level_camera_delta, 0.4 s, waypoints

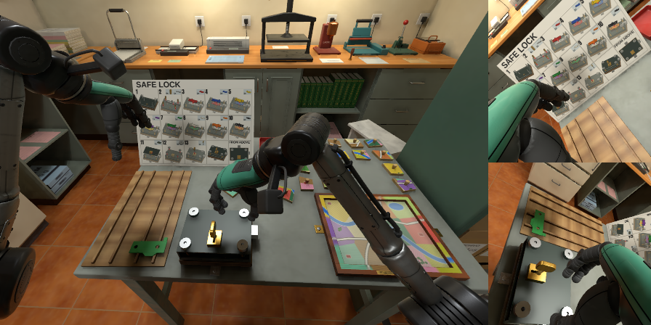R -20 351 253, 1 100 0, -93 0 38, 49, tips 15 15 125, 24 77 125, 6 79 125, -10 40 66, -21 39 59. L -238 239 360, 0 100 0, -11 0 -99, 96, tips 15 12 123, 21 -106 124, 4 -106 125, -13 -107 122, -28 -104 102. Base. Head 6 34. Camera 1306, -1 65 76, 100 1 0

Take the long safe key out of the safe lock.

R459503494500470500486t500507500i500493500m500492500r500500500l500500501 L500500500 B500500500
